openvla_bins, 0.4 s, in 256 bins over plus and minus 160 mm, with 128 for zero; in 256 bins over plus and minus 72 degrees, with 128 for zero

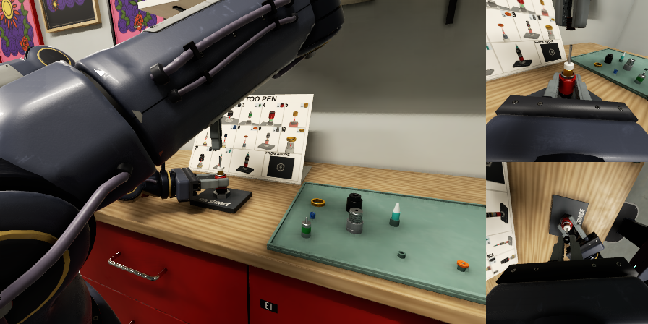R -65 -46 618, 3 96 28, -13 29 -95, 11. L -57 47 645, 92 -5 39, 39 25 -89, 29. Base. Camera 288, -3 -96 -29

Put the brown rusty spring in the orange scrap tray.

80 106 136 127 106 122 21 128 128 128 128 128 128 0 128 128 128
